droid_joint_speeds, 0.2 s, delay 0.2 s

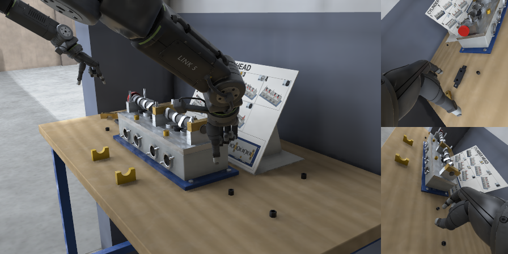R joints 61 69 -95 80 129 -35 -75, 476 -376 139, 0 0 -100, 57 82 0, 16, tips 13 19 105, 13 60 105, 5 36 63, -8 33 56, -18 33 50. L joints 73 78 -108 80 130 -26 -58, 479 462 172, 1 0 -100, -86 50 0, 61, tips 13 11 103, 12 -89 104, 6 -37 62, -8 -34 56, -18 -33 50. Torso joints 931. Base. Camera 39 -1006 442, 49 82 -30, 85 -52 -3

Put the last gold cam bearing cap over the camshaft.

[0.03, -0.07, -0.02, -0.06, -0.03, -0.02, 0.05, 0.80, 0.000, 0.000, 0.000, 0.000, 0.000, 0.000, 0.000, 0.000, 0.000, 0.000, 0.000, 0.000, 0.000, 0.000, 0.000, -0.06, -0.09, 0.04, -0.16, 0.13, -0.05, -0.12, 0.25, 0.000, 0.000, 0.000, 0.000, 0.000, 0.000, 0.000, 0.000, 0.000, 0.000, 0.000, 0.000, 0.000, 0.000, 0.000, 0.000, 0.106, 0.069, 0.00]
